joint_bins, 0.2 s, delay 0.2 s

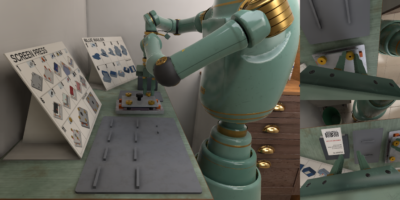R joints 74 72 -65 133 126 -119 92, 360 -299 162, 0 0 -100, -13 99 0, 40. L joints 63 -2 -76 94 104 -134 -156, 372 -78 58, 0 0 -100, -93 37 0, 25. Torso joints 302. Base. Camera 429 876 334, -6 -95 -31, -100 5 5

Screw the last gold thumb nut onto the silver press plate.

128 128 128 128 128 128 128 93 128 128 128 128 128 128 127 82 128 128 128 128
